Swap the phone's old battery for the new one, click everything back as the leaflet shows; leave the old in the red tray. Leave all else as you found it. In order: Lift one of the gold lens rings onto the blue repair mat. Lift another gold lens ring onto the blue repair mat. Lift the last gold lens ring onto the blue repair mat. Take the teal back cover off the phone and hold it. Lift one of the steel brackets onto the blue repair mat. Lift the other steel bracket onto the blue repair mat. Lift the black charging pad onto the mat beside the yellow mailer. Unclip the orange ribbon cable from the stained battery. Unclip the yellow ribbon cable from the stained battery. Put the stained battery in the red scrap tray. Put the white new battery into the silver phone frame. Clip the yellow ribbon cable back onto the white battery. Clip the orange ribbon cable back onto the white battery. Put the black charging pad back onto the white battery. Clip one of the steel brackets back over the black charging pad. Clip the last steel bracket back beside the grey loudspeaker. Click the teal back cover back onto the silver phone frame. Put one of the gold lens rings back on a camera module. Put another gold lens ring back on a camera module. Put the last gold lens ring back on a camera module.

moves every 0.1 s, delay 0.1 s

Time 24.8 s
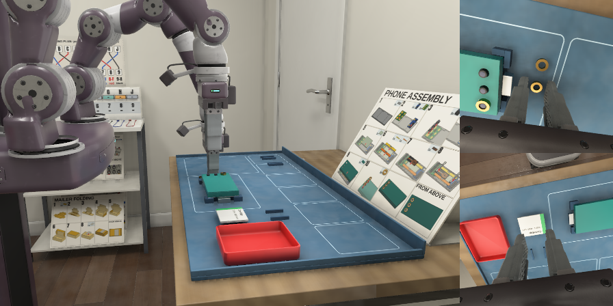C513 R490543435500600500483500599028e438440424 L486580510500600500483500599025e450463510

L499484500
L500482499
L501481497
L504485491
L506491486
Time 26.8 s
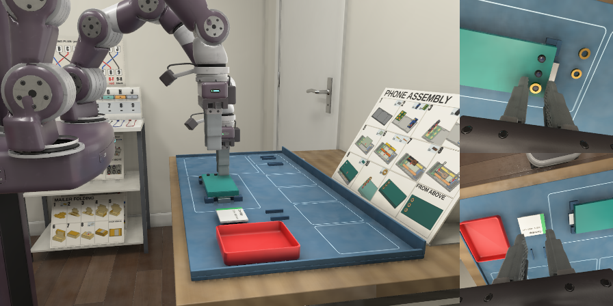C513 R490543435500600500483500599028e438440424 L493574495500600501483499599020e450463502

hold
hold
L499499500500500500480
hold
hold
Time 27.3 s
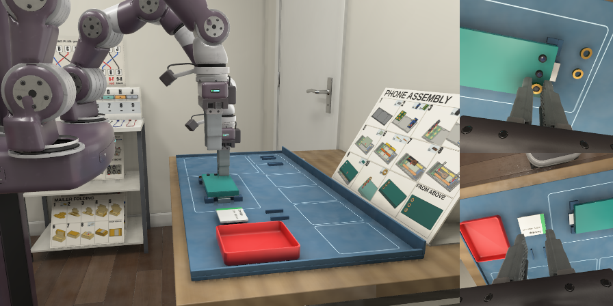C513 R490543435500600500483500599028e438440424 L494574495500600501483499599015e450463502

hold
hold
L499497500
L499496500
L500495500
L500497501
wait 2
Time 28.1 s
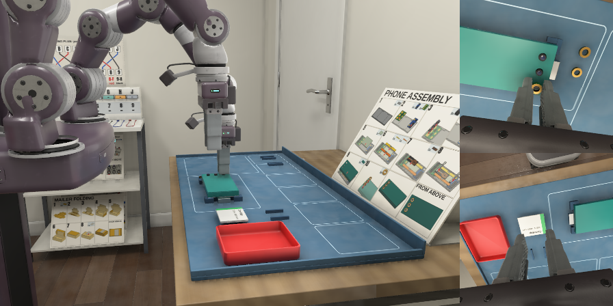C513 R489543435500600500483500599028e438440424 L494573495500600501483499599015e450462503

hold
L499494501
L499490503
L499492509
L499496515
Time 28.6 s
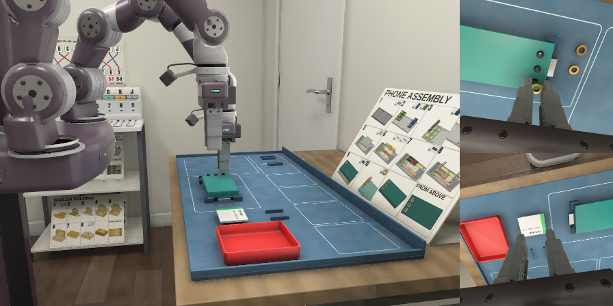C513 R489543435500600500483500599028e438440424 L494571497500600500483500599015e449461504

L499499519
L498499521
L498498522
L499499522
L499505518
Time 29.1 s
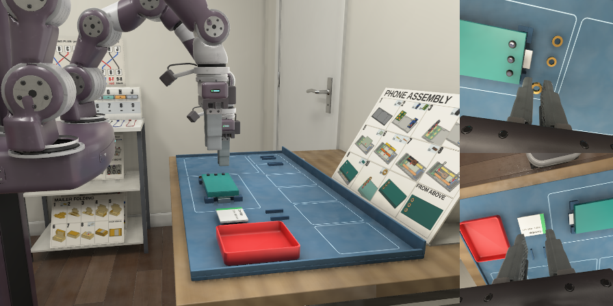C513 R490543435500600500483500599028e438440424 L494570507500600500483500599015e449460509

L499512512
L499516506
L499517502
L499514500
L499512500500500499500
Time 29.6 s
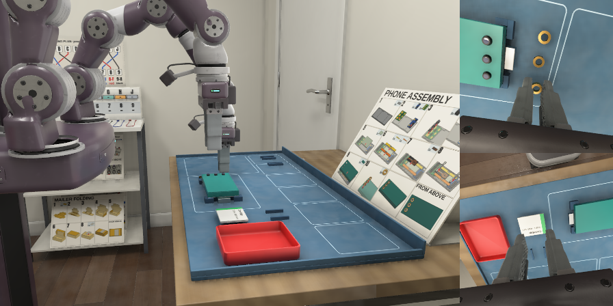C513 R490543435500600500483500599028e438440424 L494578512499600501483499599015e452464511

L500507499
L500504499
hold
hold
hold
